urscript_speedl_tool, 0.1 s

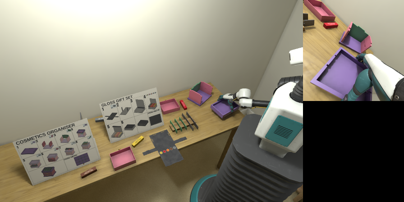R 559 1130 1108, 0 100 1, -53 -1 85, 96, tips 16 -27 116, 21 115 118, 4 115 121, -12 115 118, -28 105 102. Base. Camera 1981, -1 69 72, 100 2 0

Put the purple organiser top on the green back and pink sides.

speedl(in_tool([0.026, 0.108, -0.114, 0.02, -0.03, -0.22]), a=5)
rq_move(0)
set_thumb([0.000, 0.000, 0.000])
set_index([0.000, 0.000, 0.000])
set_middle([0.000, 0.000, 0.000])
set_ring([0.000, 0.000, 0.000])
set_little([0.000, 0.000, 0.000])
set_base([0.000, 0.000, 0.00])
